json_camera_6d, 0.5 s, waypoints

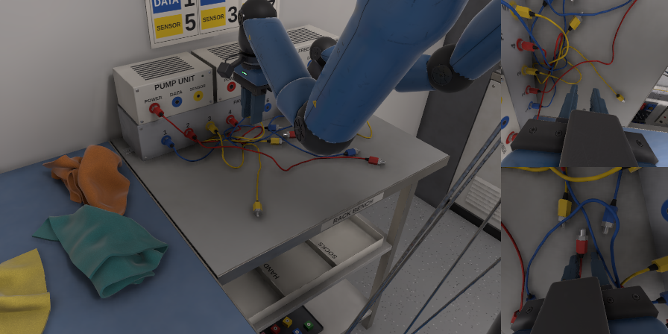R 146 -105 1182, -18 83 53, -36 -56 75, 25. L 3 -122 985, -5 82 57, 57 49 -66, 26. Base. Camera 629, 2 -81 -59
{"right": {"position": [0.146, -0.105, 1.182], "rotation": [-0.915, 0.054, -0.401, -0.361, -0.557, 0.748], "gripper": 0.025}, "left": {"position": [0.003, -0.122, 0.985], "rotation": [0.823, -0.291, 0.488, 0.566, 0.493, -0.661], "gripper": 0.026}, "base": [0.000, 0.000, 0.000]}

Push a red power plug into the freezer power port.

{"right": {"position": [0.138, -0.098, 1.177], "rotation": [-0.967, -0.104, -0.233, -0.129, -0.586, 0.800], "gripper": 0.025}, "left": {"position": [0.003, -0.122, 0.985], "rotation": [0.823, -0.291, 0.488, 0.566, 0.493, -0.661], "gripper": 0.026}, "base": [0.000, 0.000, 0.000]}
